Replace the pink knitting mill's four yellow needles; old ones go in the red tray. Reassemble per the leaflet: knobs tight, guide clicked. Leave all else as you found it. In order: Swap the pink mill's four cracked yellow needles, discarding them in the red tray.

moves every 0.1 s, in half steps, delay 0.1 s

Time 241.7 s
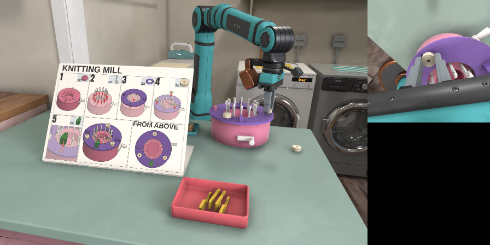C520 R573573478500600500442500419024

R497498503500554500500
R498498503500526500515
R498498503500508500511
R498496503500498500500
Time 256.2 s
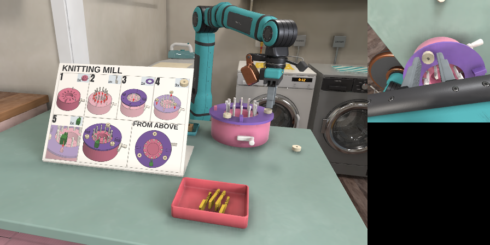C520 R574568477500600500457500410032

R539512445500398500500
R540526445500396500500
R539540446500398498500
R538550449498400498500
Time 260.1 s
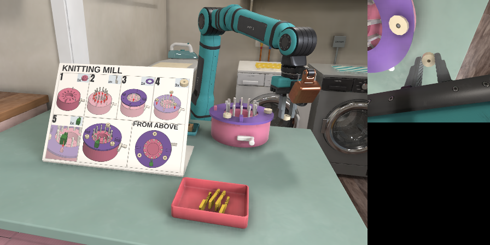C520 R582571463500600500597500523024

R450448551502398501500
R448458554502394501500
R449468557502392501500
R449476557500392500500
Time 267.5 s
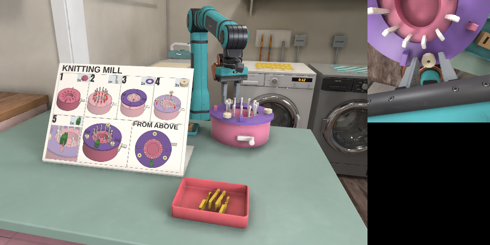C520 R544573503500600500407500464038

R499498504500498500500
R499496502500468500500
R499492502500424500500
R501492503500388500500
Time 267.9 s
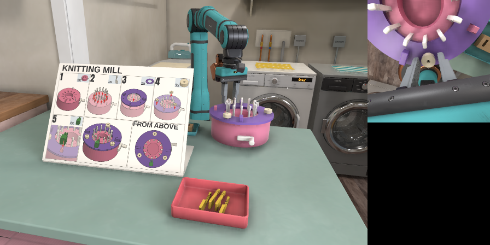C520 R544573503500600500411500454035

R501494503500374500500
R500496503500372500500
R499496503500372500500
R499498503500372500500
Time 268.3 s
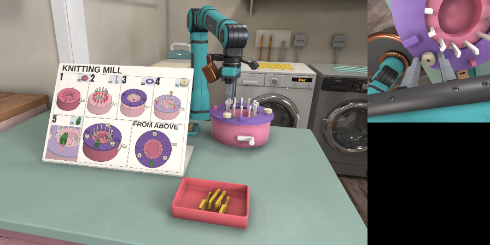C520 R544572503500600500461500408035

R500498502500372500500
R500498502500374500500
R500498502498374500500
R499498502498372499500
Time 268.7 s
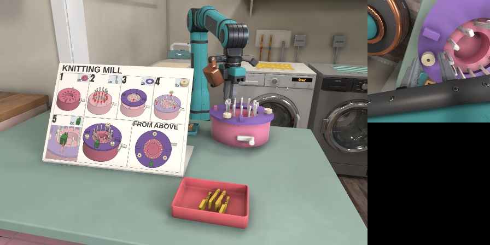C520 R544572503500600501550501413035

R499498502498372499500
R500498503500372500500
R499498503500374500500
R501498502500374500500
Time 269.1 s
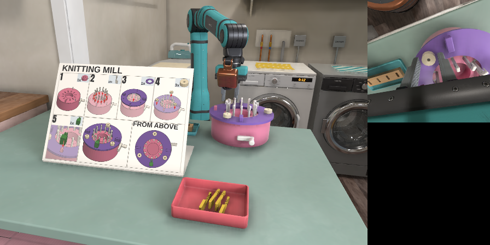C520 R544572503500600500598500478035

R500498502500374500500
R500498502500372500500
R499498502500372500500
R499498502500372500500
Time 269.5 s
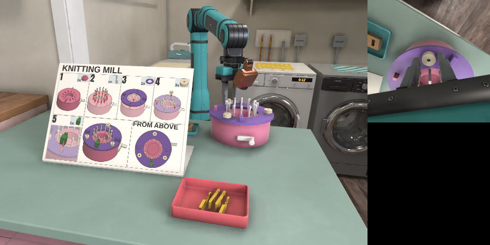C520 R544572503500600500583500556035

R499498502500372500500
R500498503500372500500
R501498502500374500500
R500500502500390500500
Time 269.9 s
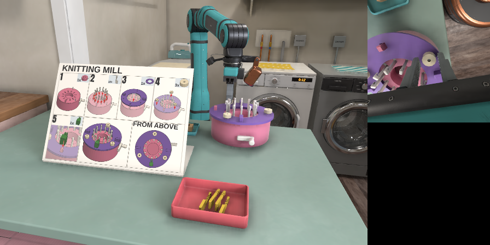C520 R544572503499600500515500599035

R500502500502414498500
R500502502502448498500
R499500502500476500500
hold
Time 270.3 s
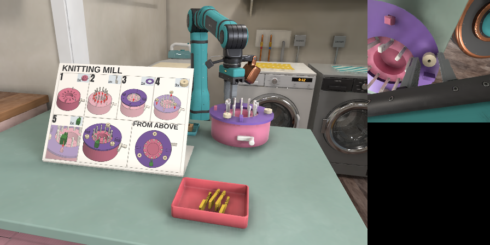C520 R544573503500600500465500594035

R499498502
hold
hold
hold
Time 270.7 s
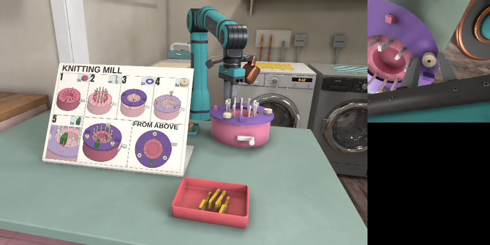C520 R544573503500600500464500593035

R499498502500500500465
hold
hold
hold
R502498501500514500500
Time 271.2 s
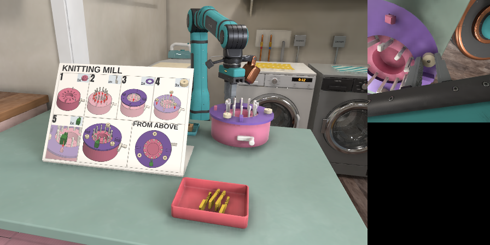C520 R544573503500600500464500593024

R502498501500556500500
R502498501500596500500
R502498500500622500500
R502498500500628500500
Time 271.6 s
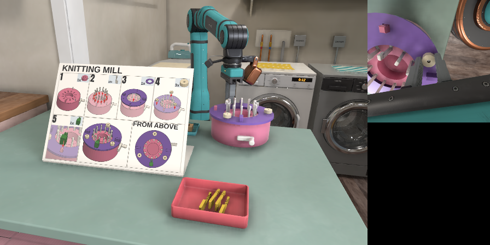C520 R544573503500600500484500599024

R500498500500628500500
R500498500500628500500
R500498500497628499500
R500498500497630500500
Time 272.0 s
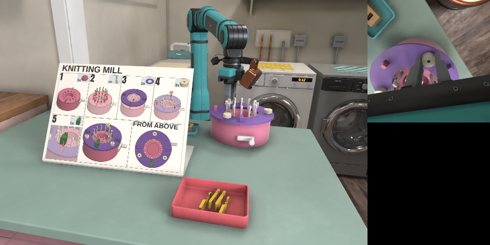C520 R544573503500600501568500574024

R500498500498630499500
R500498500500628500500
R500498500500628500500
R500498500500628500500
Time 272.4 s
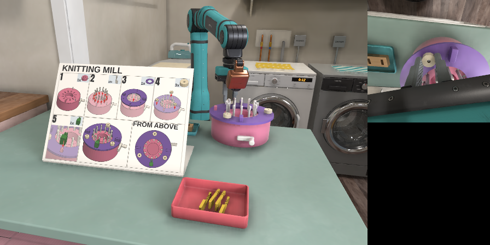C520 R544573503500600501600500500024

R500498500498630500500
R500498500498630501500
R499498498498628501500
R499498499499628501500
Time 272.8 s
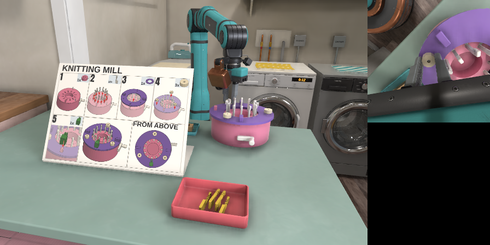C520 R544573503501600500568500427024

R498498499500628500500
R498498499500630500500
R498496500500630500500
R498496500500628500500
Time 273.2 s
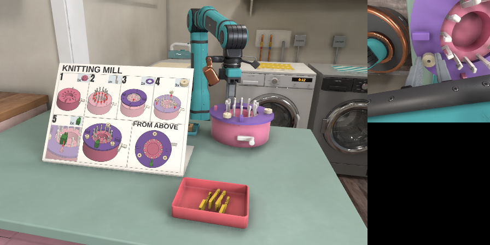C520 R544573503501600500504500400024

R498496501500628500500
R498498501500622500500
R498498501500600500500
R499498502502572501500
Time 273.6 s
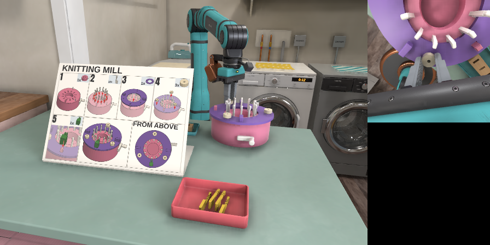C520 R544573503500600499423500436024

R499498502502538501500
R499498502500516500515
R499498502500504500511
hold
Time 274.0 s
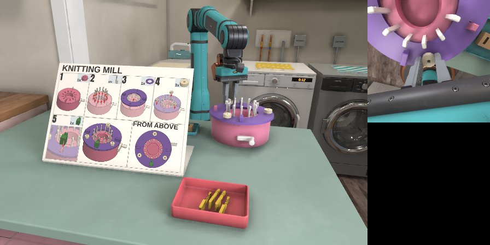C520 R544573503500600500407500464025

hold
R499496502500486500500
R499494502500444500500
R499492502500404500500
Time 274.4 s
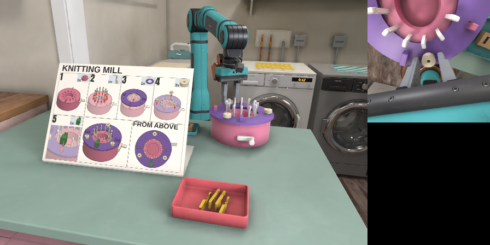C520 R544573503500600500407500463035

R501494503500380500500
R500496503500374500500
R500498503500372500500
R499498503500372500500
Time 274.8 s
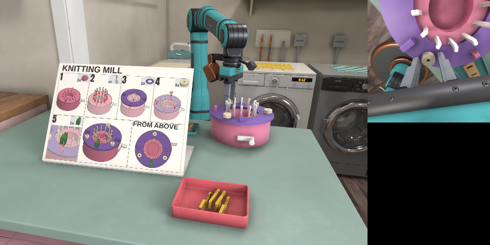C520 R544572503500600500452500412035

R501498502500372500500
R500498502498372500500
R500498502498372500500
R499498502500374500500
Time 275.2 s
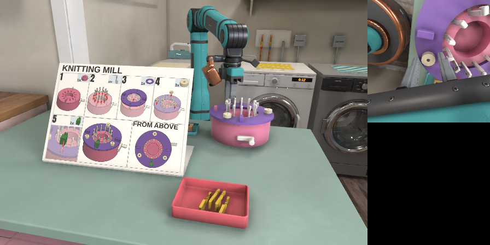C520 R544572503500600500522500402035

R501498503500374500500
R500498503500372500500
R500498503499372498500
R499498503500372500500
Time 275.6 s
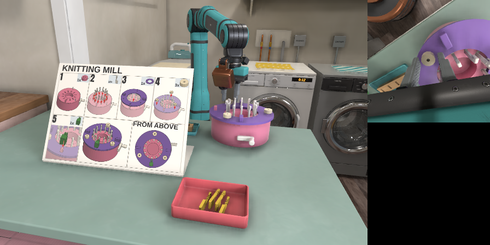C520 R544572503500600500591500458035

R498498502500374500500
R500498502500374500500
R500498502500374500500
R499498502500372500500
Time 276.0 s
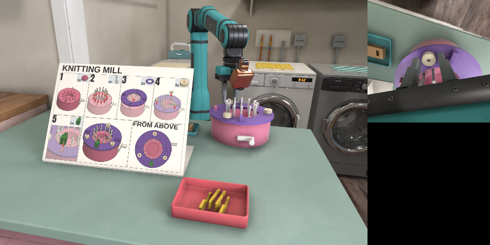C520 R544572503500600500592500538035

R499498502500372500500
R499498501501372499500
R501498502500372500500
R501498502499380498500
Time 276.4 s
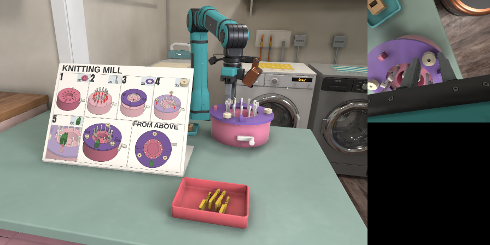C520 R544572503499600500535500594035

R500500502500402500500
R498502502500430500500
R500502500500462500500
R499500502
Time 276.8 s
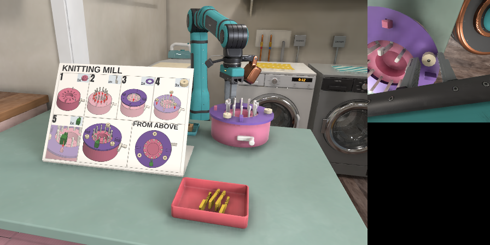C520 R544572503500600500470500595035

hold
hold
R499498502500502500465
hold
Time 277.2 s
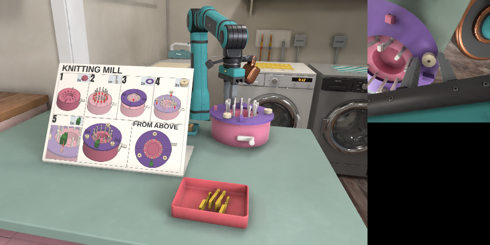C520 R544573503500600500464500593035

hold
hold
R501498503500514500500
R502498501500554500500
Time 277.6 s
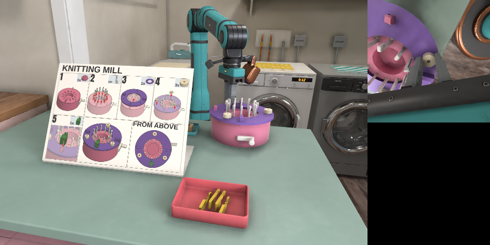C520 R544573503500600500465500594024

R502498501500596500500
R502498500500620500500
R502498500500626500500
R502498502500628500500
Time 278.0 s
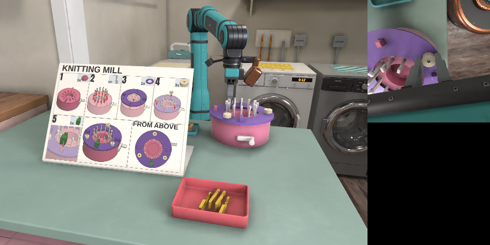C520 R544573503500600500523500597024

R503498501500628500500
R503498501500628500500
R501498501500628500500
R502498501498630499500
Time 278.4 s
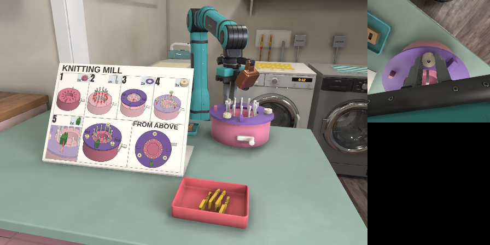C520 R544573503500600500587500550024

R500498500498630499500
R500498500500628500500
R500498500500628500500
R500498500500628500500
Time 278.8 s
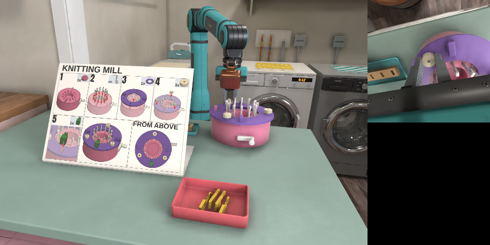C520 R544573503500600500595500470024

R500498500498628501500
R500498500498628501500
R500498500500628500500
R500498500500628500500
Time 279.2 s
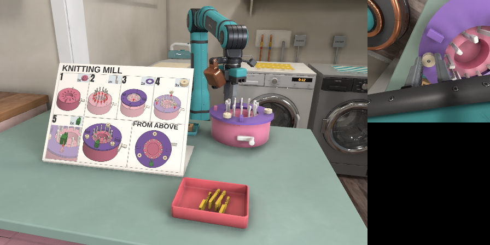C520 R544573503501600500543500410024

R497498501500628500500
R498498500500628500500
R498498500500628500500
R499498502500628500500
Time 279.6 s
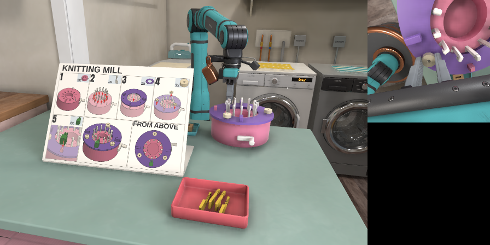C520 R544573503500600500473500404024

R499498503500622500500
R500498503500600500500
R500498503500570500500
R501498503500536500500
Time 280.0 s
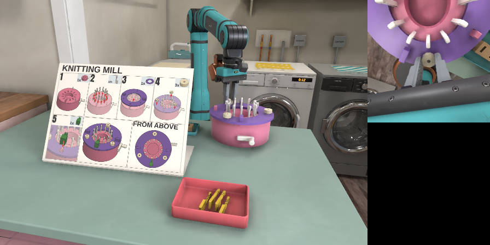C520 R544573503500600499411500455024

R499498502500514500515
R499498502500504500511
hold
hold
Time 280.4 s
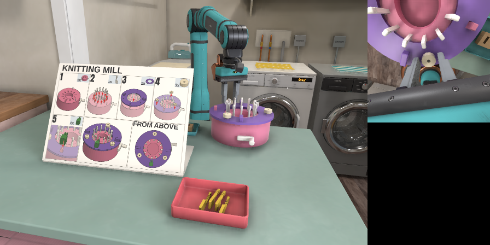C520 R544573503500600499406500465035

R501496503500486500500
R501494503500444500500
R499492502500404500500
R499494502500378500500
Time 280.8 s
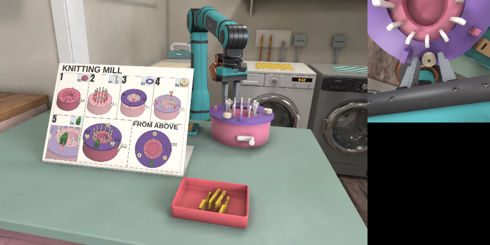C520 R544572503500600499416500446035

R499496502500372500500
R500498503500372500500
R499500503500374500500
R501500502500374500500
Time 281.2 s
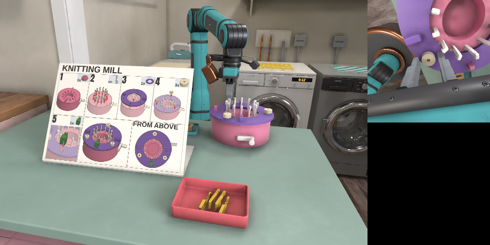C520 R544572503501600500481500402035

R500498502500372500500
R500498502498372500500
R499498502498372499500
R499498502497372501500
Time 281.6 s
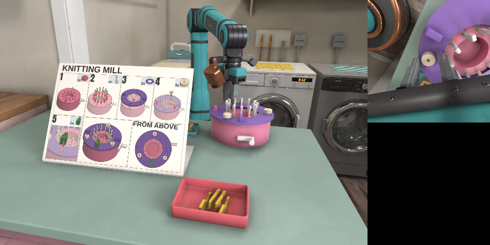C520 R544572503500600500559500419035

R500498503499372501500
R500498503500374500500
R499498503500374500500
R498498502500374500500
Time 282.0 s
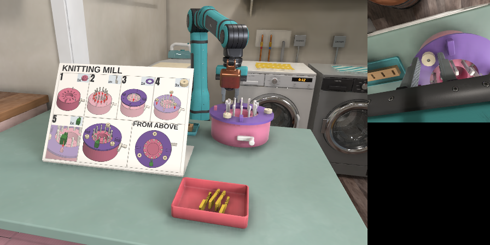C520 R544572503500600500599500488035

R500498502500372500500
R500498502500372500500
R500498500500372500500
R499498502500374500500
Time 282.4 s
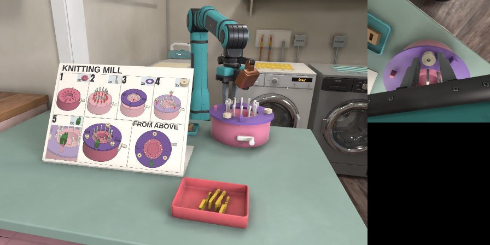C520 R544572503500600500583500556035

R500496503500374500500
R501498502500372500500
R501498502500380500500
R500502502502402500500
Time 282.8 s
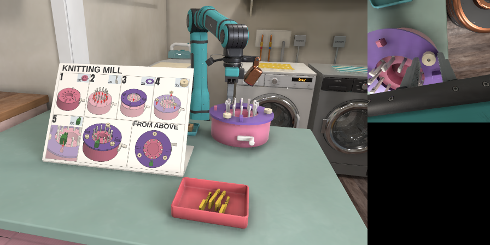C520 R544572503500600500505501600035

R500502502502430500500
R500502502500462500500
hold
hold
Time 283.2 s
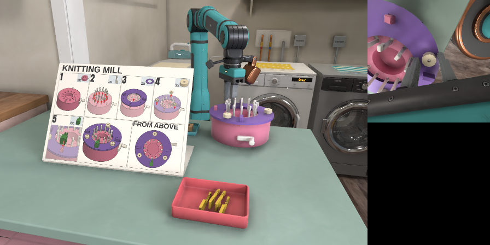C520 R544573503500600500464500593035

hold
R499498502500500500465
hold
hold
hold
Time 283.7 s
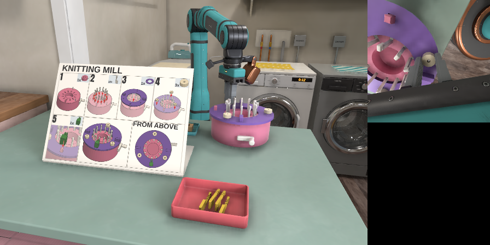C520 R544573503500600500464500593025

R500498500500514500500
R500496500500556500500
R500496500500598500500
R500496500500622500500
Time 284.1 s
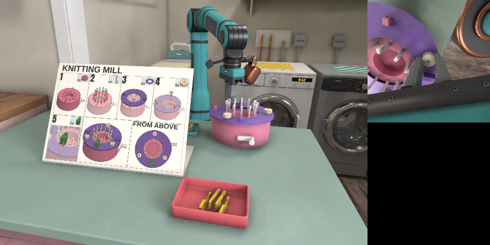C520 R544573503500600500475500597024

R500496500500628500500
R500498500500630500500
R500498500499630498500
R500498500499630498500
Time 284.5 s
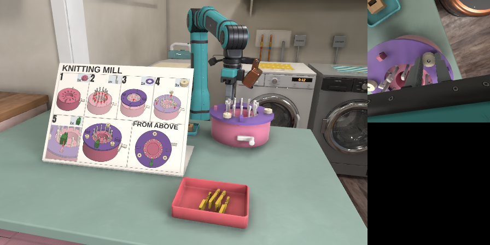C520 R544573503500600500543500590024

R500496500499630499500
R500496500500630500500
R500496500500630500500
R500496500500630500500
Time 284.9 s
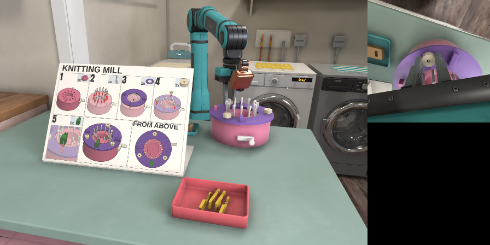C520 R544573503500600500596500529024

R500496502498630500500
R500496500498630500500
R500496500500630500500
R500496500500630500500
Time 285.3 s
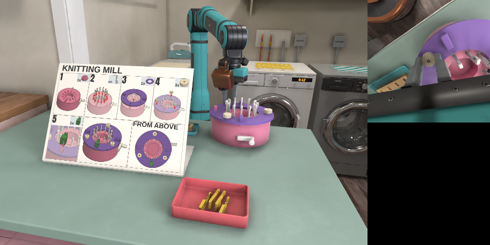C520 R544573503501600500586500449024

R500496500500624500500
R500496500500604500500
R500496500500584500500
R500496500500572500500
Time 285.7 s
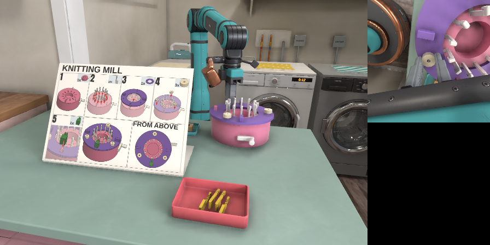C520 R544573503501600500515500401024

R500496500500570500500
R500496500500570500500
R500496500500570500500
R500496500500570500500
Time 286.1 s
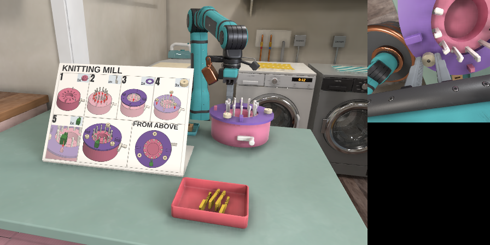C520 R544573503500600500470500405024

R500496500500562500500
R500496500500540500500
hold
R500496500500506500500
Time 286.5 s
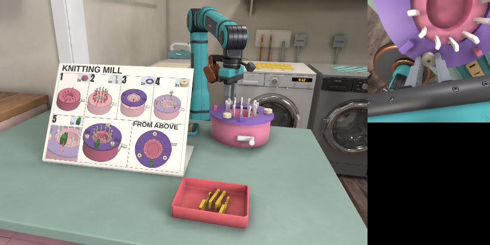C520 R544573504500600500437500422024

hold
hold
R500498503500500500500
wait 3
R500498503500500500515
R500498503500500500508
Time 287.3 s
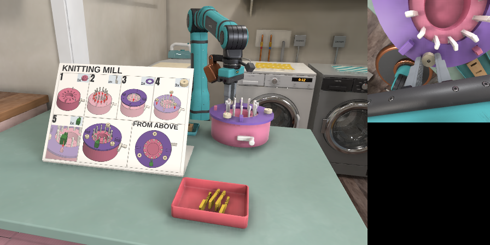C520 R544573504500600500436500423024

hold
hold
R500496500
R500484500500502500500
R498468501
